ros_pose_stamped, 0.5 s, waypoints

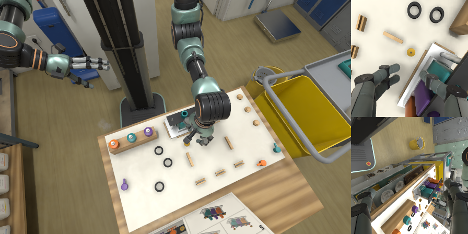R 188 -77 196, -3 76 -65, 1 65 76, 126, tips 0 -75 146, 12 74 147, -12 74 147. L 440 258 115, -1 -1 -100, -81 -59 1, 36, tips 0 28 145, 12 -26 147, -12 -26 146. Base. Camera 590 126 692, -37 11 -92, 17 98 5
right_pose: {position: {x: 0.1882, y: -0.0766, z: 0.1957}, orientation: {x: 0.002, y: -0.909, z: -0.416, w: 0.017}}
right_gripper: {position: 0.1261}
right_thumb: {thumb_x: 0.0000, thumb_y: -0.0749, thumb_z: 0.1456}
right_index: {index_x: 0.0115, index_y: 0.0737, index_z: 0.1467}
right_middle: {middle_x: -0.0115, middle_y: 0.0737, middle_z: 0.1467}
left_pose: {position: {x: 0.4399, y: 0.2575, z: 0.1152}, orientation: {x: 0.892, y: -0.453, z: -0.001, w: 0.004}}
left_gripper: {position: 0.0364}
left_thumb: {thumb_x: 0.0000, thumb_y: 0.0276, thumb_z: 0.1451}
left_index: {index_x: 0.0115, index_y: -0.0259, index_z: 0.1467}
left_middle: {middle_x: -0.0115, middle_y: -0.0260, middle_z: 0.1463}
base: {forward: 0.0000, left: 0.0000, turn_left: 0.000}

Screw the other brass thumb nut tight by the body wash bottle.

right_index: {index_x: 0.0115, index_y: 0.0736, index_z: 0.1468}
right_middle: {middle_x: -0.0115, middle_y: 0.0736, middle_z: 0.1468}
left_pose: {position: {x: 0.4504, y: 0.2323, z: 0.0634}, orientation: {x: 0.972, y: -0.237, z: -0.001, w: 0.001}}
left_thumb: {thumb_x: 0.0000, thumb_y: 0.0272, thumb_z: 0.1450}
left_index: {index_x: 0.0115, index_y: -0.0264, index_z: 0.1471}
left_middle: {middle_x: -0.0115, middle_y: -0.0269, middle_z: 0.1467}
base: {forward: -0.0001, left: -0.0001, turn_left: 0.000}
